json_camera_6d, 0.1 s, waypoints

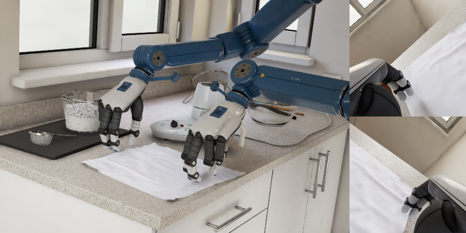R -158 77 1668, -8 97 25, -63 14 -76, 49, tips 22 30 177, 34 101 178, 9 101 178, -14 58 94, -30 56 84. L 78 145 1476, -8 97 25, 70 -12 70, 51, tips 22 -30 177, 34 -103 178, 9 -103 178, -14 -57 94, -30 -56 84. Camera 532, 8 -97 -24
{"right": {"position": [-0.158, 0.077, 1.668], "rotation": [0.773, 0.215, -0.597, -0.630, 0.144, -0.763], "gripper": 0.049, "thumb": [0.022, 0.030, 0.177], "index": [0.034, 0.101, 0.178], "middle": [0.009, 0.101, 0.178], "ring": [-0.014, 0.058, 0.094], "little": [-0.030, 0.056, 0.084]}, "left": {"position": [0.078, 0.145, 1.476], "rotation": [-0.707, -0.228, 0.670, 0.703, -0.124, 0.700], "gripper": 0.051, "thumb": [0.022, -0.030, 0.177], "index": [0.034, -0.103, 0.178], "middle": [0.009, -0.103, 0.178], "ring": [-0.014, -0.057, 0.094], "little": [-0.030, -0.056, 0.084]}}

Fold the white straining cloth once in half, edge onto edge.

{"right": {"position": [-0.157, 0.089, 1.676], "rotation": [0.773, 0.214, -0.598, -0.630, 0.149, -0.762], "gripper": 0.045, "thumb": [0.022, 0.031, 0.177], "index": [0.034, 0.099, 0.178], "middle": [0.009, 0.100, 0.177], "ring": [-0.014, 0.057, 0.094], "little": [-0.030, 0.055, 0.084]}, "left": {"position": [0.079, 0.158, 1.483], "rotation": [-0.720, -0.225, 0.656, 0.689, -0.123, 0.714], "gripper": 0.046, "thumb": [0.022, -0.035, 0.176], "index": [0.034, -0.099, 0.177], "middle": [0.009, -0.099, 0.177], "ring": [-0.014, -0.057, 0.093], "little": [-0.030, -0.055, 0.084]}}
